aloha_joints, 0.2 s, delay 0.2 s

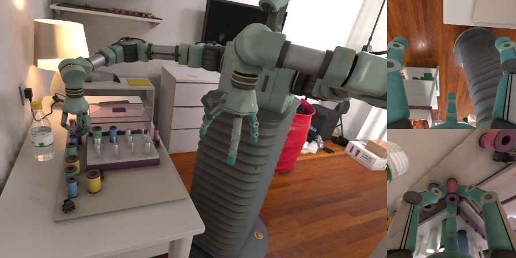R joints 83 64 -96 75 -117 92 -5, 500 -514 69, 0 0 -100, -98 21 0, 20, tips 0 -17 147, 16 10 147, -16 9 147. L joints 106 28 -90 108 -112 113 -47, 443 93 268, 0 0 -100, 0 -100 0, 142, tips 0 82 147, 71 -41 147, -71 -41 147. Torso joints 330. Base. Camera 950 280 553, -77 -46 -45, -56 81 14
[1.848, 0.492, -1.573, 1.890, -1.949, 1.975, -0.815, 1.00, 0.000, 0.082, 0.147, 0.071, -0.041, 0.147, -0.071, -0.041, 0.147, 1.451, 1.124, -1.677, 1.305, -2.044, 1.605, -0.085, 0.14, 0.000, -0.017, 0.147, 0.016, 0.010, 0.147, -0.016, 0.009, 0.147, 0.330, 0.000, 0.000, 0.000]

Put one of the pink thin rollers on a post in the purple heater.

[1.848, 0.492, -1.573, 1.890, -1.949, 1.975, -0.815, 1.00, 0.000, 0.082, 0.147, 0.071, -0.041, 0.147, -0.071, -0.041, 0.147, 1.462, 1.126, -1.678, 1.310, -2.048, 1.618, -0.087, 0.01, 0.000, -0.007, 0.142, 0.003, 0.001, 0.140, -0.003, 0.002, 0.140, 0.330, 0.000, 0.000, 0.000]
